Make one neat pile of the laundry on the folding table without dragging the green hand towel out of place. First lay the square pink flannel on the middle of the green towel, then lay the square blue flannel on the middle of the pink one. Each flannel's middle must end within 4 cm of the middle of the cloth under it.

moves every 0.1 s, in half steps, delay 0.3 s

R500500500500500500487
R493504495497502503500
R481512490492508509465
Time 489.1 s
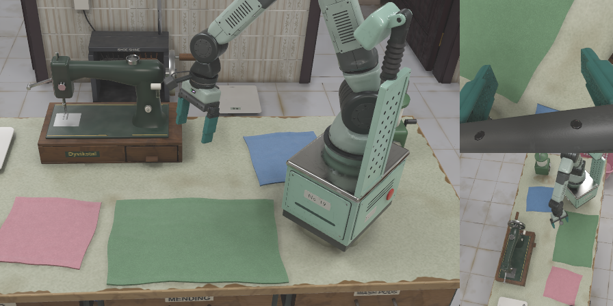C538 R485722554486598486435502576094e552608554

R470522484488512516500
R460526479483516523462
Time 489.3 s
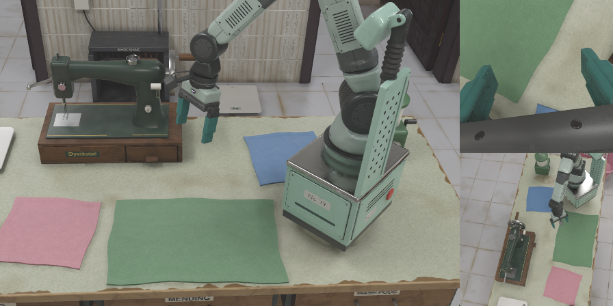C538 R485722554486598486435502576094e552608554

R455530476481518527500
R452530478482518529484
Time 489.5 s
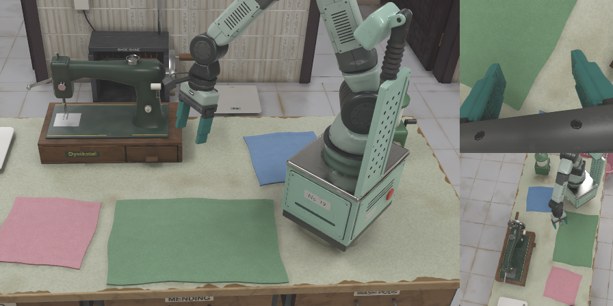C538 R483724553481597483437502578067e551608555

R456532480485516526500
R464528483489514520500
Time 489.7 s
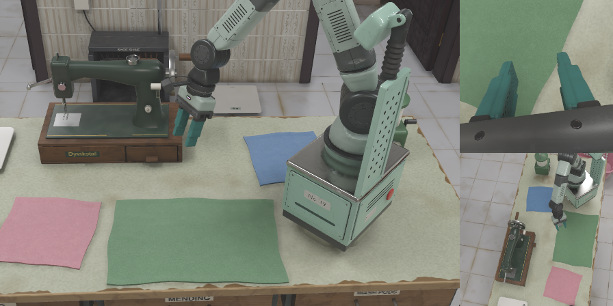C538 R479726551474594479441502581046e548610557

R473526484492512518500
R467520484491514521500
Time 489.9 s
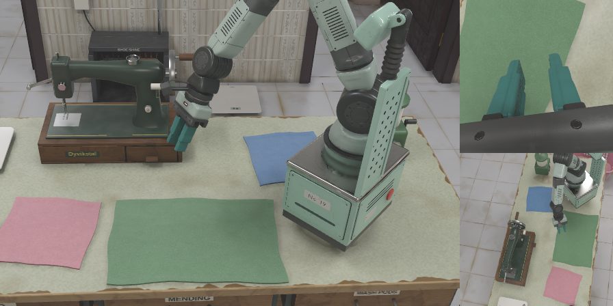C538 R473730548461589475447501585030e545612564

R452518481488518526500e471636658
R439528476488522529500e451654617
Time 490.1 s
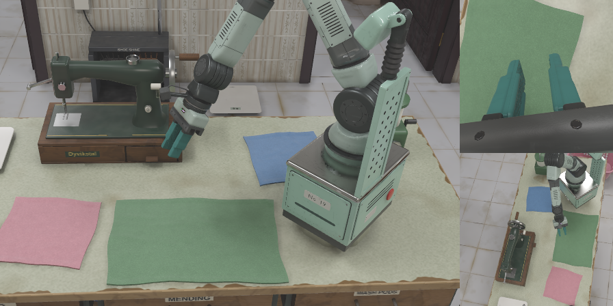C538 R470734546454585474451501587030e543617576

R434540470488526529500e435660575
R431550467491526526500e426652530
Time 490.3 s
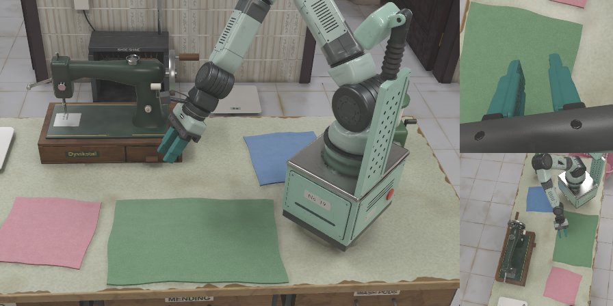C538 R466736545447581474456500590030e541627595

R427558462494528521500e420636493
R425564462498528515500
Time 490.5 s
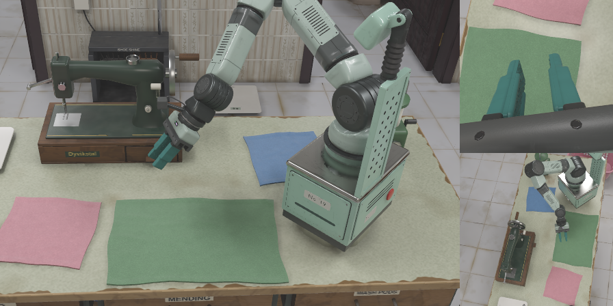C538 R460739542437574476464500593030e536643608

R425570459498528510500
R429570461500528506500
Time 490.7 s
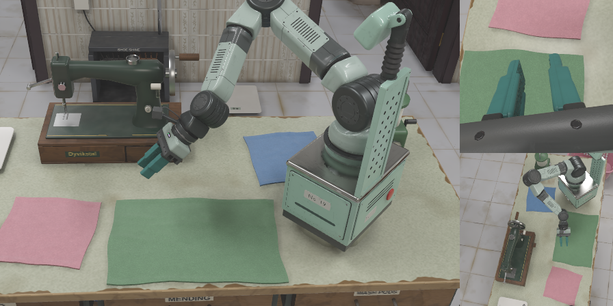C538 R454743540430569479471500596030e528659612

R432568461501526504500
R437562465501522504500
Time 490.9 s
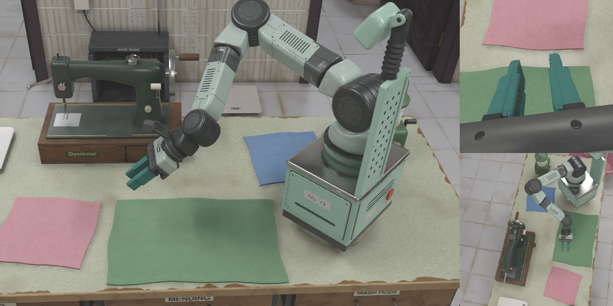C538 R444751535424564488484500599030e520671609

R451550471500518503500
R470532481501512502500
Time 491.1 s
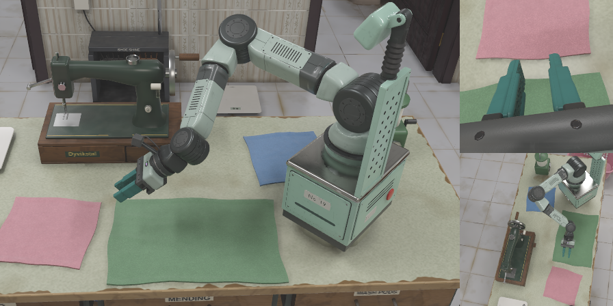C538 R439756533422563493492500600030e513681602

hold
R496504495
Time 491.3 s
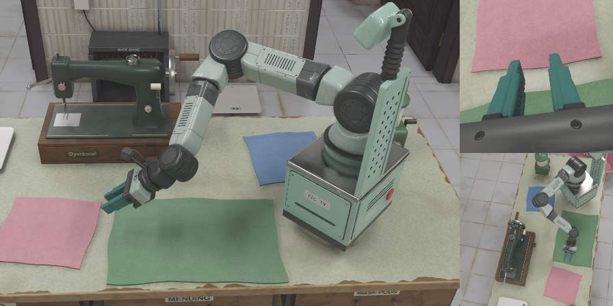C538 R430764529421562502502500600030e507688595

hold
hold
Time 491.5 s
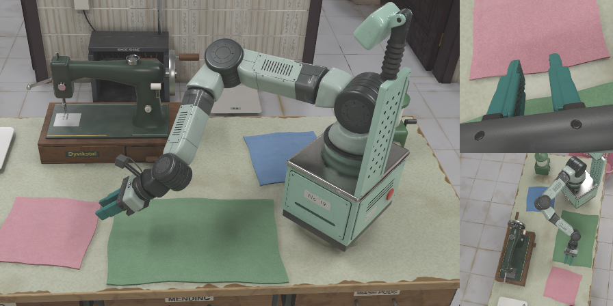C538 R428767527421562504506500600030e504692590

hold
R482518497498500501500
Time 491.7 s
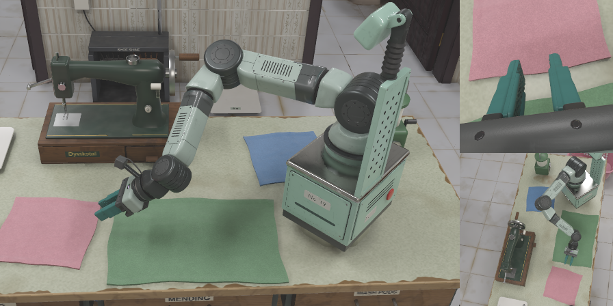C538 R428767527421561505506500600030e504692589

R464536495
R455546494
R454548495501500502500
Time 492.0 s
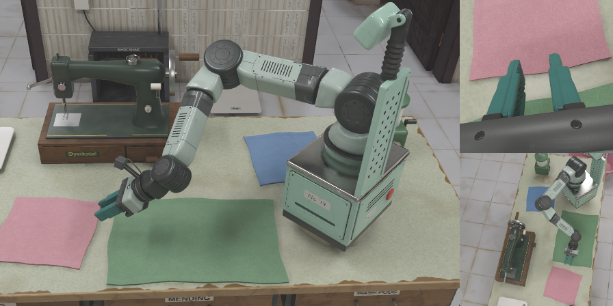C538 R428767527421561505506500600030e504692589

R463546497500500503500
R475544495
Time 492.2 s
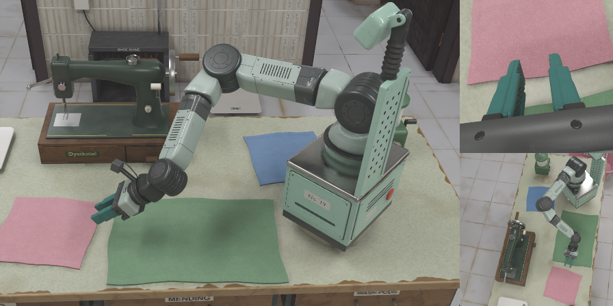C538 R424771526421561505506500600030e503695587

R486538499
R496530498
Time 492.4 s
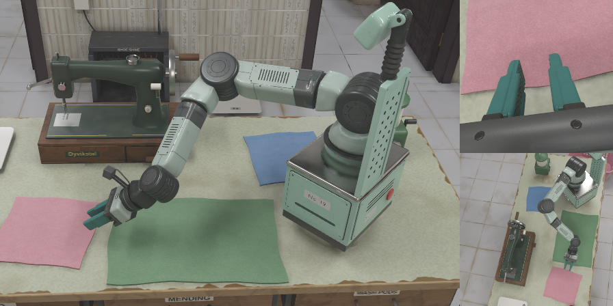C538 R419776526421561505506500600030e502700583

R500518500
R500508500500500500490
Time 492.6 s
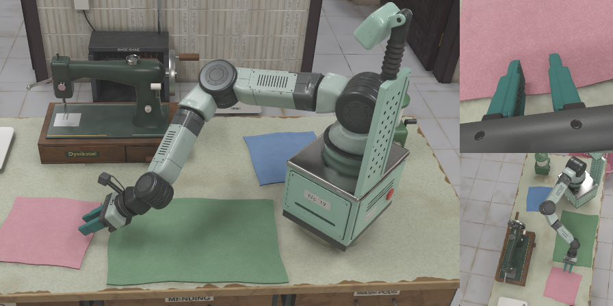C538 R416781525420560505506501600030e502704581

R503508500500500500490
R506508500499500498490
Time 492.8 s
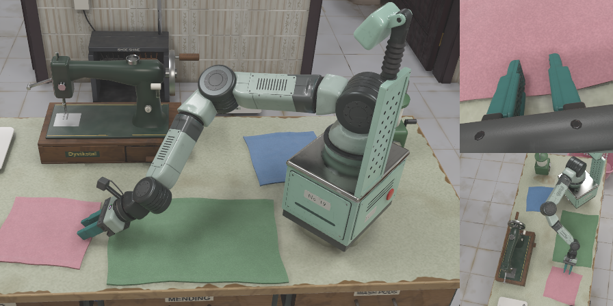C538 R415784525420560505506501600030e502706580

R508508501500500497500
R510508499
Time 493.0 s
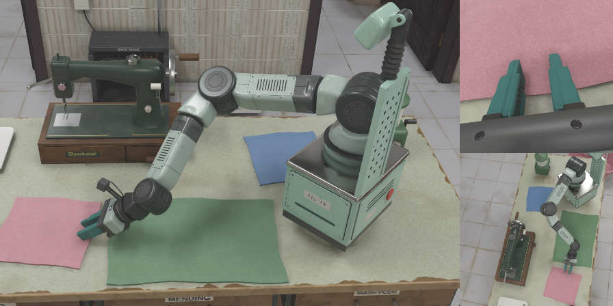C538 R415784525420560505506500600030e502706580

R510508499
R510508499
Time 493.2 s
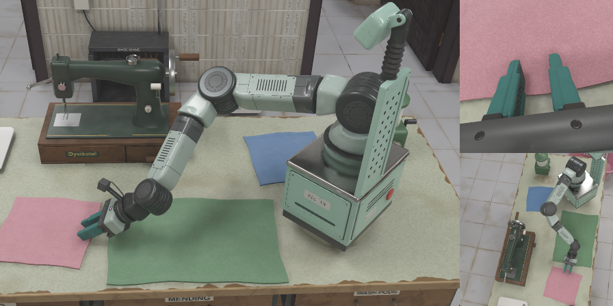C538 R415784525419559505506501600030e502707580

R508508501500500497490
R506508500500500497490
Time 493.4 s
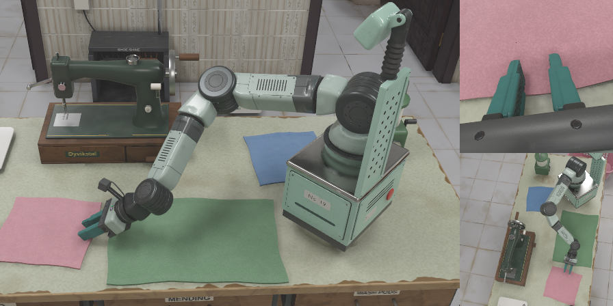C538 R416784525420559505506500600030e502706580

R503508500499500498495
R503508500499500498495
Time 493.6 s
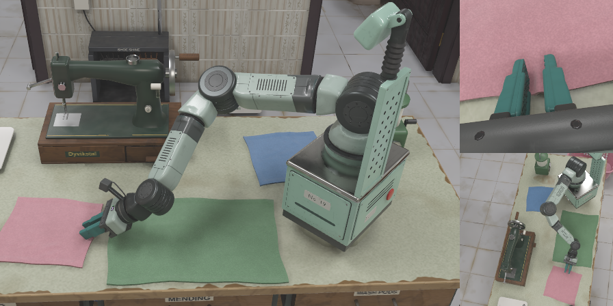C538 R417784525420559505506500600020e502706580

hold
hold
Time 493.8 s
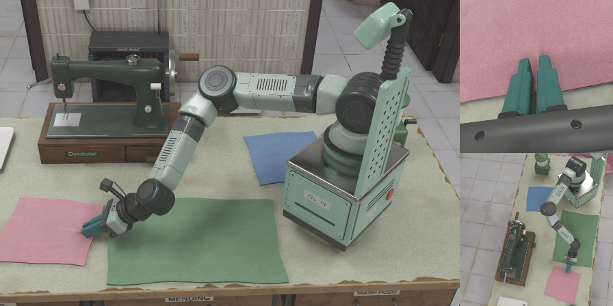C538 R417784525420559505506500600010e502706580

R500482500
R497454500502500499490
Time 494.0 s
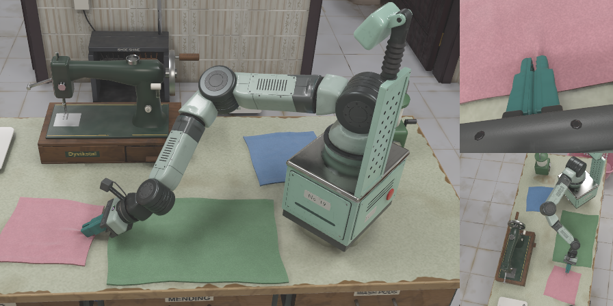C538 R417784525420559505506501600004e502706581

R492422499
R490404501
R490392501501502502500
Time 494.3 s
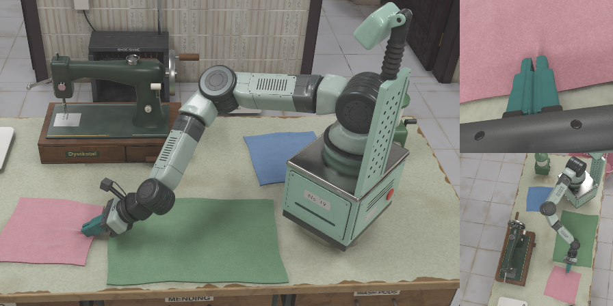C538 R417783525420560504506501600004e502705581

R490388501
R490386501
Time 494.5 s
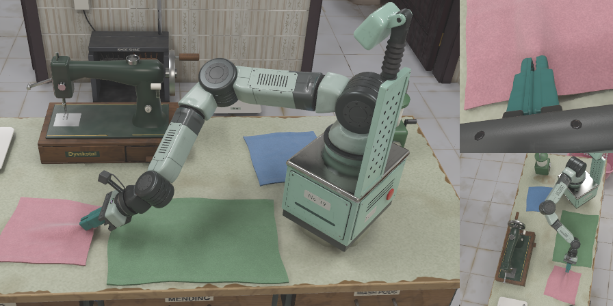C538 R417778525420560505506500600004e502700582

R492386499e512426508
R494384500501500502500e514430507
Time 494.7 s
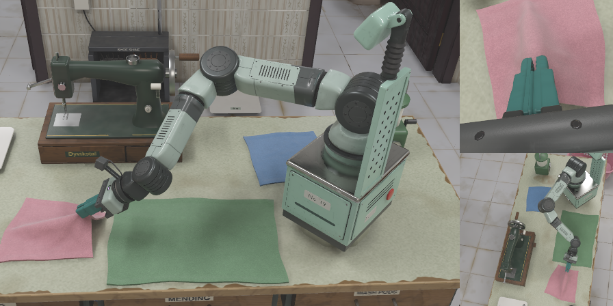C538 R415764525420559505507500600004e502692583

R497386500500500503500
R509390495500492503500
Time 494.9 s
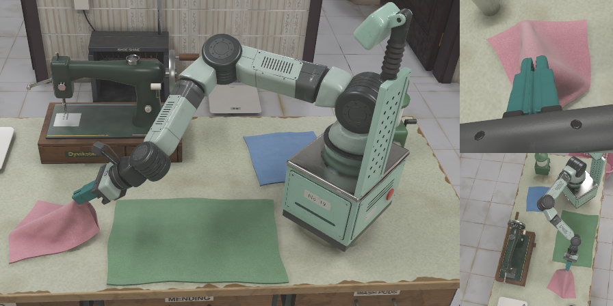C538 R414755525419559506507500600004e502684584

R524400487500482503500
R541424483500472503500
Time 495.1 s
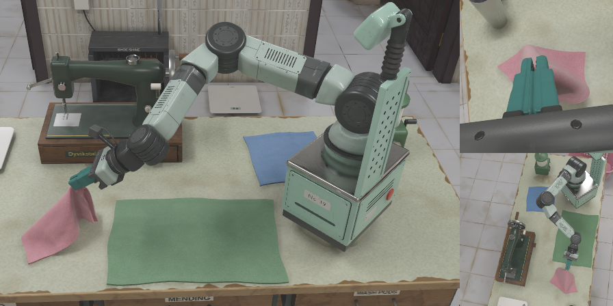C538 R414740525419559506507500600004e504676585

R553452478500464503500
R560474477500460503500
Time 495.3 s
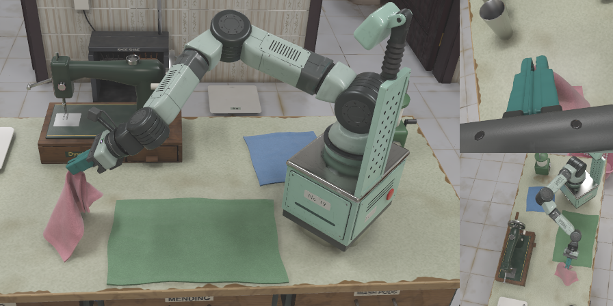C538 R414728525418558504505500600004e506668586

R561488476498460501500e538488552
R561492476498458501500e536492548
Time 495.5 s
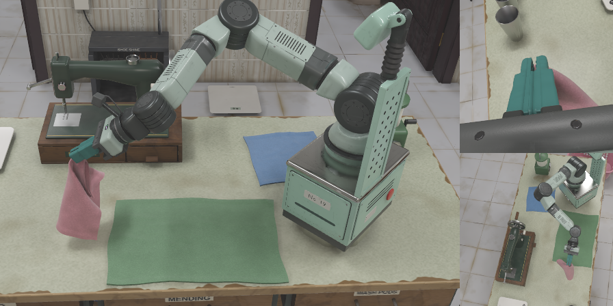C538 R418719523418557496496500600004e510662589

R561494476498460501500e534490542
R563496475499460498500e536486535
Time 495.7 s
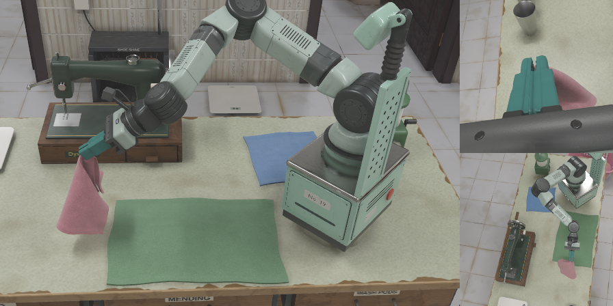C538 R425716520418556485482500598004e515658595

R564498476499460498500e534480526
R564498476499460498500e533472519
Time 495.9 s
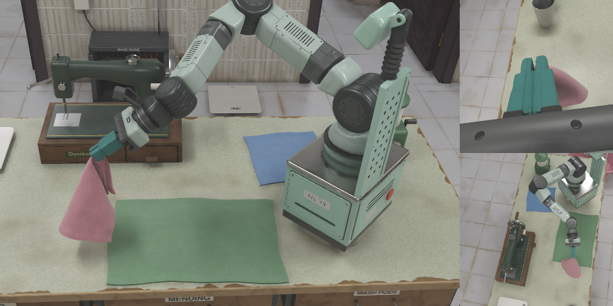C538 R430715519420555476471500596003e518657600

R564500476502460499500
R564500476500458497500
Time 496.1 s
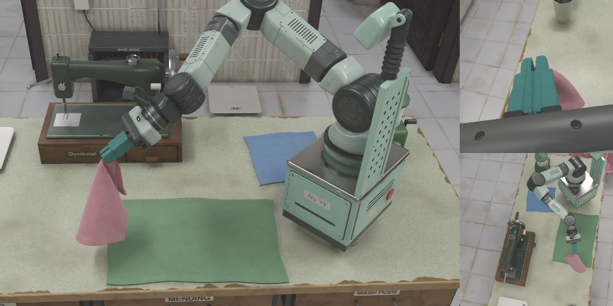C538 R438714515426555462454500589003e522656604

R564500476500458497500
R563500477502460496500
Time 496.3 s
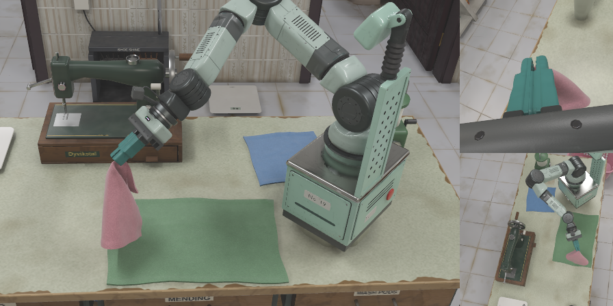C538 R445714513432555451442500581003e525653606

R564502476503460497500
R564502476505460496500
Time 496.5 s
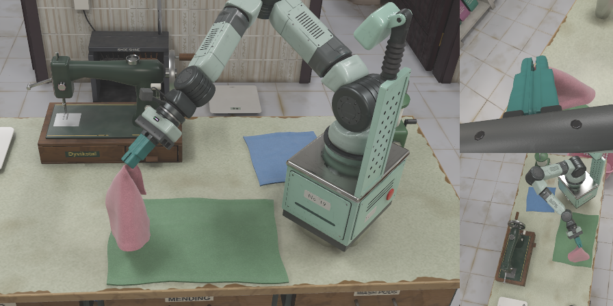C538 R452714510440556442430500572003e529649606

R563504477505460496500
R563504477506460498500
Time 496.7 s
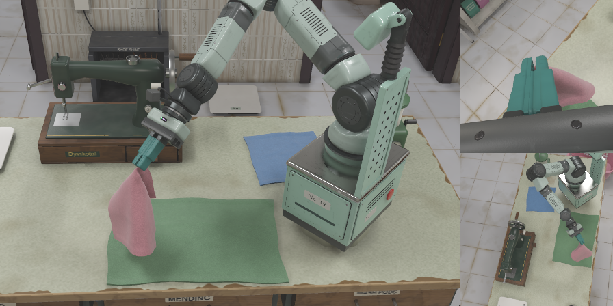C538 R458714508450557435421501561003e532641603

R564504479506460498500
R565504478507460496500
